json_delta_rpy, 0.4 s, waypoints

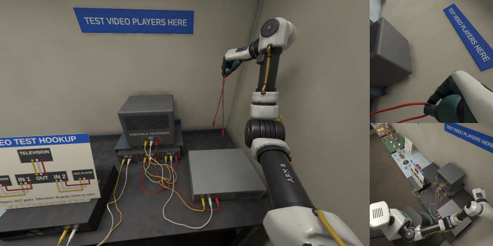R 582 -435 558, 50 -9 -86, 68 66 32, 0, tips 15 44 125, 17 50 125, 7 45 63, -10 43 56, -22 42 51. Base. Head -21 32. Camera 88 -38 688, 77 -31 -56, -37 -93 1

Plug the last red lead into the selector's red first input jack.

{"arm": {"position": {"x": -2.9, "y": 0.2, "z": 7.6}, "rotation": {"roll": -0.1, "pitch": -0.9, "yaw": 0.0}, "thumb": {"thumb_x": 2.5, "thumb_y": 19.8, "thumb_z": -7.6}, "index": {"index_x": 3.7, "index_y": -18.3, "index_z": -8.4}, "middle": {"middle_x": 0.0, "middle_y": 0.0, "middle_z": -0.1}, "ring": {"ring_x": -0.2, "ring_y": 0.3, "ring_z": -0.1}, "little": {"little_x": 0.4, "little_y": 0.0, "little_z": 0.0}}}
